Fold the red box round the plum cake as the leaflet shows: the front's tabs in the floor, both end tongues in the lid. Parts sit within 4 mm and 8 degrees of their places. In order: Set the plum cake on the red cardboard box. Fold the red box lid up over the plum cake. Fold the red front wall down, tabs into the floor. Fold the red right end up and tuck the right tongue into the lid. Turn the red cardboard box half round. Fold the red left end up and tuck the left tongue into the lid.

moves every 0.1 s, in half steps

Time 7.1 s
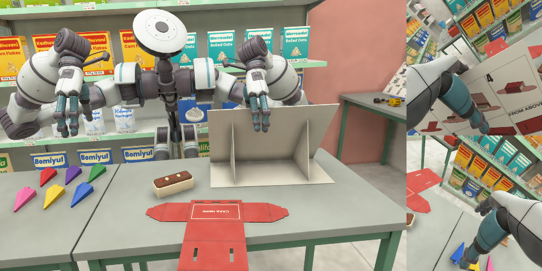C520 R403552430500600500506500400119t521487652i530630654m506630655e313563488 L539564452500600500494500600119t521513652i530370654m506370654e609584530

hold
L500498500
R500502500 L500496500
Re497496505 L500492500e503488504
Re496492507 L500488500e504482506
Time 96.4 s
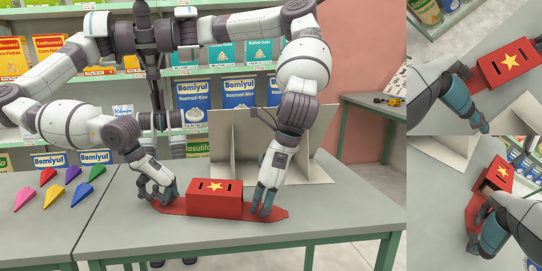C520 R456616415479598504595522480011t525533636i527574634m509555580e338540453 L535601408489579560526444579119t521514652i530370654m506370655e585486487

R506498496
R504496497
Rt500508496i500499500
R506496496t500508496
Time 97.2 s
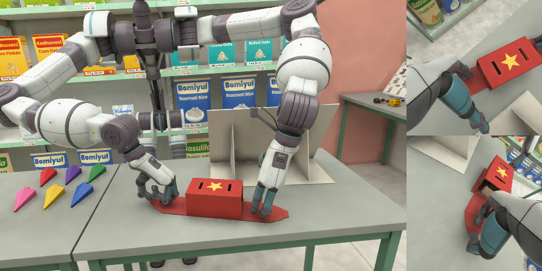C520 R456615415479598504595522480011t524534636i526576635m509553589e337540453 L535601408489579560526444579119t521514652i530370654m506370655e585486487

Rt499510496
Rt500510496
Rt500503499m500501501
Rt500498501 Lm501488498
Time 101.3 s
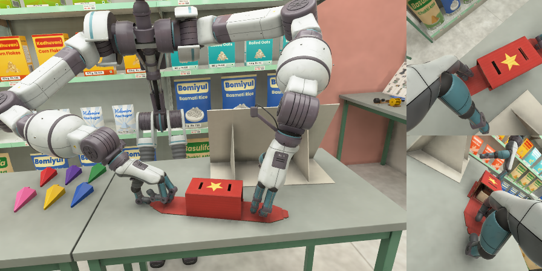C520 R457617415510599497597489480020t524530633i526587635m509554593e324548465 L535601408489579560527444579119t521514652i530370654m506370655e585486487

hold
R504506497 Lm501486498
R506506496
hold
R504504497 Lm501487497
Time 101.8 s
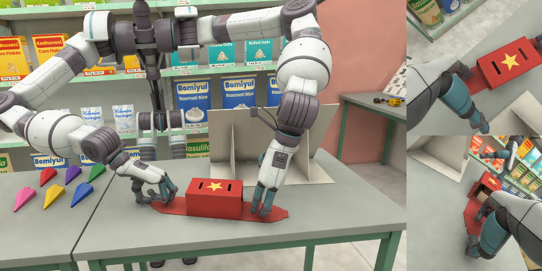C520 R457617415510599497597489479022t525528634i526587635m509554593e324548465 L535601408489579560526444579119t521514652i530370654m506370655e585486487

hold
Rt499501499
hold
Rt499502499
Lm501487498
hold
Rt499503499
R502502496
R504502497
Rt499503499
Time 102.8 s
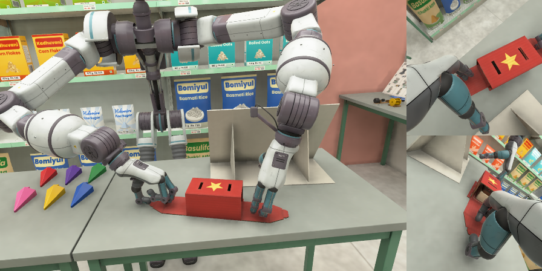C520 R457617415510599497597489479021t524529633i526587635m509554593e324548465 L535601408489579560526444579119t521514652i530370654m506369654e585486487

R505500498
R506498496t499504499
R506496496
R504494496
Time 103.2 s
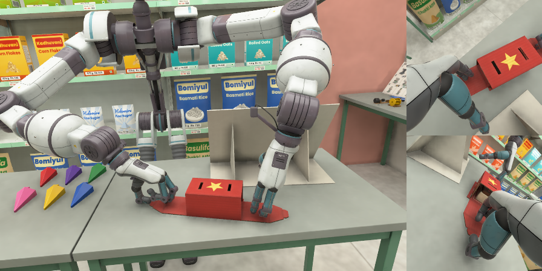C520 R457616415511599497597489479022t524528634i526587635m509554593e324548465 L535601408489579560526444579119t521514652i530370654m506369654e585486487

R504492497
R505492498t499505498
R506490496
R504488496
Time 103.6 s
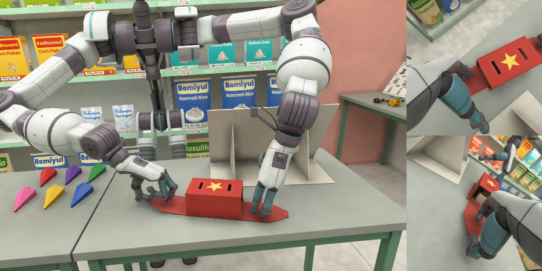C520 R457614415511599497597489479022t523528634i526587635m509554593e324547465 L535601408489579560526444579119t521514652i530370654m506369654e585486487

R507486495t500506498 Lm501487499
R507488495
R506488496
R508490497t500506498
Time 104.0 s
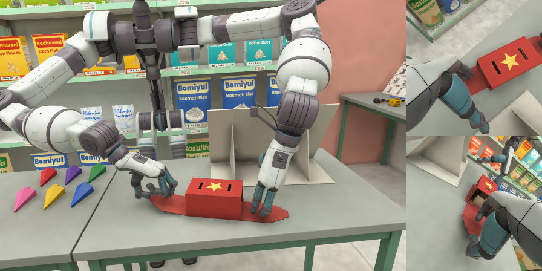C520 R457611414511599497597489479021t524529633i526587635m509554593e323546464 L535601408489579560526444579119t521514652i530370654m506370655e585486487

R508488497 Lm501487498
R508488497
Rt501506498
Rt501506498
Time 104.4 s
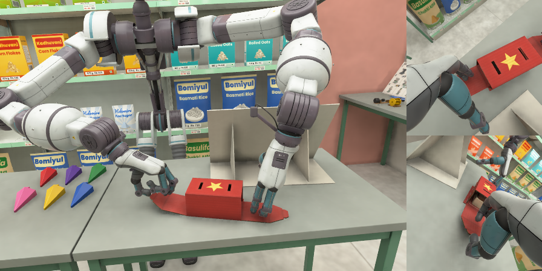C520 R458609414511599497597489479021t524529633i526587635m509554593e323546464 L535601408489579560526444579119t521514652i530370654m506370655e585486487

Lm501487497
hold
hold
hold
R508496497
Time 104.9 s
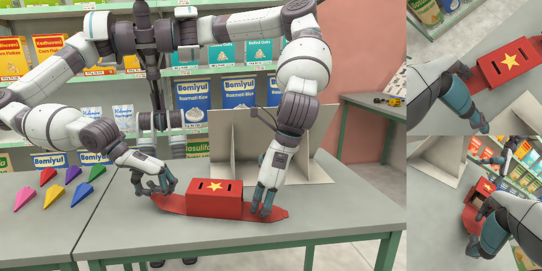C520 R458609414511599497597489479021t524530633i526587635m509554593e323546464 L535601408489579560526444579119t521514652i530370654m506370654e585486487

R508492497501500498500t501506499
R510488498500500496500
R508486497t500504500i500499500
R508484497498500495500
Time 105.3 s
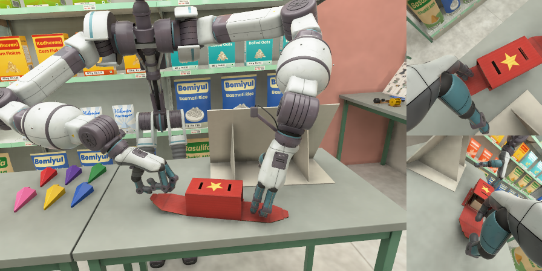C520 R459606414513599497597487479018t525533633i526587635m509554593e323545464 L535601408489579560526444579119t521514652i530370654m506370654e585486487

R506484496498500495500t500499501 Lm501487498
R506482496499500493500t500497501
R509480496499500493500
R511480496499500493500t500499500
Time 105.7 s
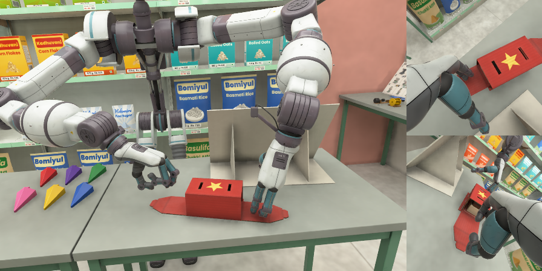C520 R460602414517598496596482479019t524531634i526586635m509554593e322545464 L535601408489579560527444579119t521514652i530370654m506370654e585486487

R513480497499500493500 Lm501487499
R513482497499500493500
R513482496499500493500i500499500
R514480494499500493500e503494495 Lm500487498
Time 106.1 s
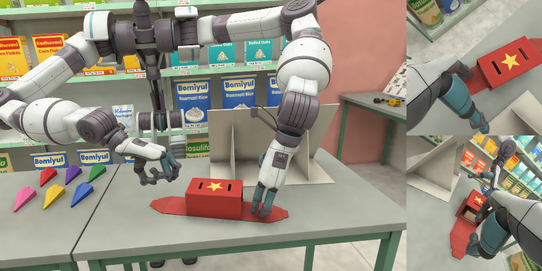C520 R463597414522597495595477480018t524531633i526586635m509554593e322545464 L535601408489579560527444579119t521514652i530370654m506370655e585486487

R516480495499500493500
R516482495499500493500
R518484496499500493500
R518484496499500493500t500501500
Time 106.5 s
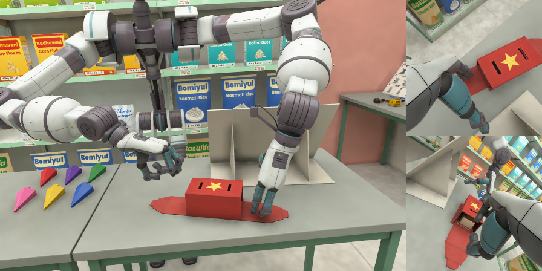C520 R467593413527596494594472480018t524531633i526585635m509554593e323545463 L535601408489579560527444579119t521514652i530370654m506370655e585486487

R518486496499500493500t500500499
R519486494499500493500t500501500i500499500 L499514506
R522488493499500493500
R522490493498500495500
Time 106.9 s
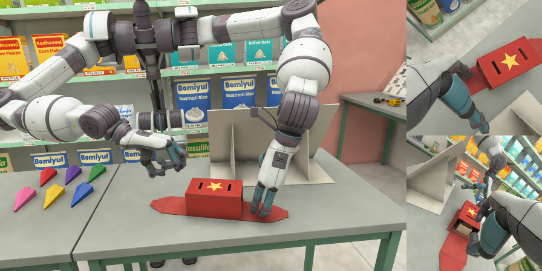C520 R471589412532594493592467480017t524532633i526584635m509554593e325546463 L535601408489579560527444579119t521514652i530370654m506369655e585486487

R522492493498500495500t500501500
R519492494499500493500
R514494494499500493500
R513494493498500495500
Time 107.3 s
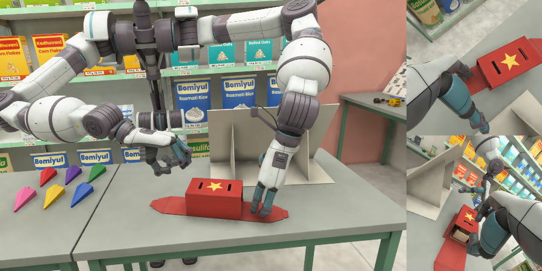C520 R475587411537593492591463481016t524532633i526584635m509554593e327547462 L535601408489579560527444579119t521514652i530370654m506369655e585486487

R513496493
R509498496499500497500
hold
Lm500488498
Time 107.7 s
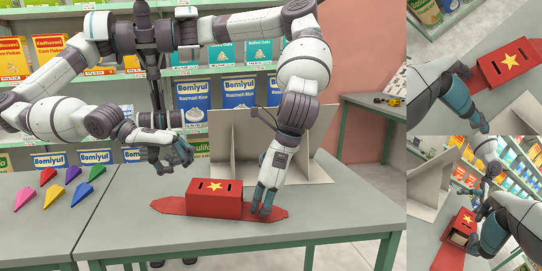C520 R477586410539592491590461481016t524532633i526584635m509554593e328548462 L535601408489579560527444579119t521514652i530370654m506369655e585486487

hold
hold
R493508501501500503500
R486514502502500505500t500499500i500501500
R479520503504500506500
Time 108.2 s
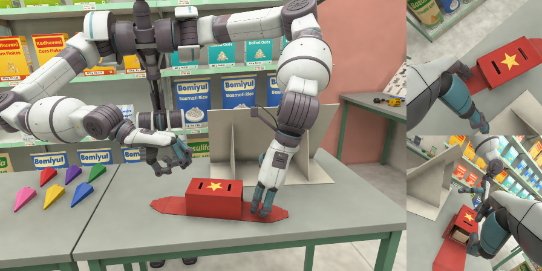C520 R475588411536593492591463481017t524532633i526584635m509554593e327547462 L535601408489579560527444579119t521514652i530370654m506369654e585486487

R476524503503500508500
R471528503502500510500 Lm501489498
R470532505502500510500t500499500i500501500
R470534505502500510500e484492505
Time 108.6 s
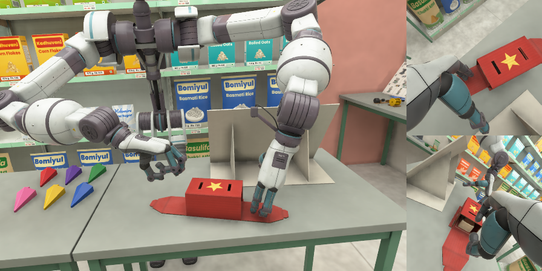C520 R468594413530595493593469480018t524531633i526585635m509554593e324547464 L535601408489579560527444579119t521514652i530370654m506369654e585486487

R468536506504500511500t500498500i500501500
R469536504503500513500
R473538504503500513500
R478538504503500513500
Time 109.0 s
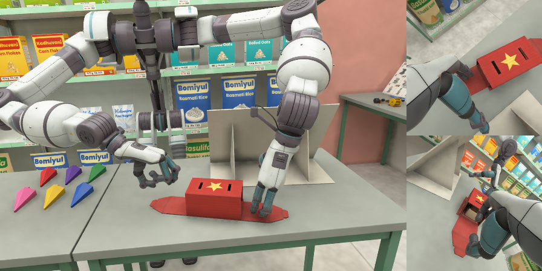C520 R461602414522597495595477480020t524530633i526586635m509554593e321546465 L535601408489579560527444579119t521514652i530370654m506369654e585486487

R479542503503500513500
R480544503503500513500
R483540503503500513500
R492534503504500511500
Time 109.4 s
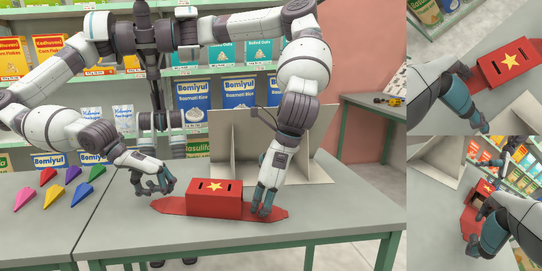C520 R457610415513599497597486479020t524530633i526586635m509554593e321547466 L535601408489579560527444579119t521514652i530370654m506369654e585486487

R497530501503500508500
R500530500 Lm500490499
R500526500 L500516504
R500516500
